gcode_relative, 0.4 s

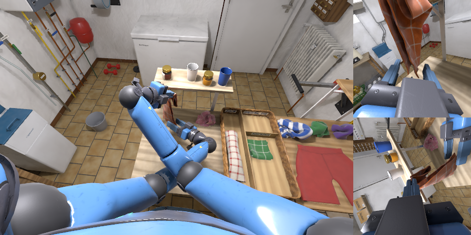R 575 84 432, 68 -45 -58, -49 31 -82, 2. L 561 70 227, 58 80 -14, 65 -56 -51, 62. Base. Head 6 54. Camera 103 7 917, 58 6 -81, 10 -99 0

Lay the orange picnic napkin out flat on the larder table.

T1 G91 G1 X0.0 Y0.0 Z0.0 A0.0 B0.0 C0.0 S3.1
T2 G91 G1 X0.9 Y1.8 Z0.3 A0.5 B0.1 C0.0 S54.8
